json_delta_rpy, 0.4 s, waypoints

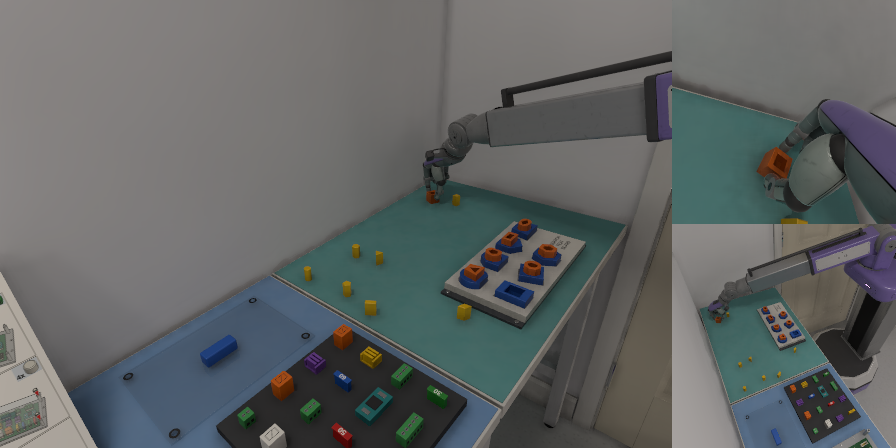R 859 -251 769, 0 1 -100, 88 -48 0, 14, tips 15 24 122, 15 70 123, 7 37 86, -9 31 78, -18 32 70. Base. Camera 280 704 1272, 63 -62 -47, -72 -69 -6

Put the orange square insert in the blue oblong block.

{"arm": {"grip": 0.05, "thumb": {"thumb_x": -0.5, "thumb_y": 7.3, "thumb_z": 0.6}, "index": {"index_x": -0.2, "index_y": -6.2, "index_z": 0.2}, "middle": {"middle_x": 0.0, "middle_y": -0.2, "middle_z": 0.1}, "ring": {"ring_x": -0.3, "ring_y": -0.1, "ring_z": -0.1}, "little": {"little_x": 0.5, "little_y": 0.4, "little_z": 0.5}}, "base": {"forward": 0.0, "left": -0.2, "turn_left": 0.0}}
